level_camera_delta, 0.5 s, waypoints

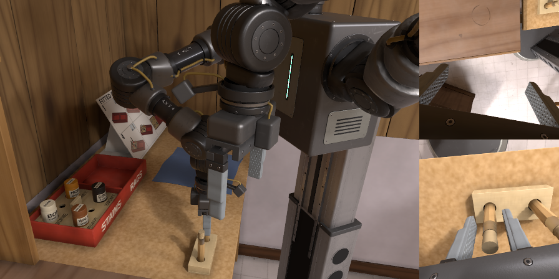R 11 608 747, 0 100 0, -3 0 -100, 38. L 48 264 409, 0 100 0, 52 0 86, 110. Base. Camera 683, 1 42 91, 100 -3 0

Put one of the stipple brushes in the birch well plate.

R500500500500500500462 L500500501500501500500 B500500500
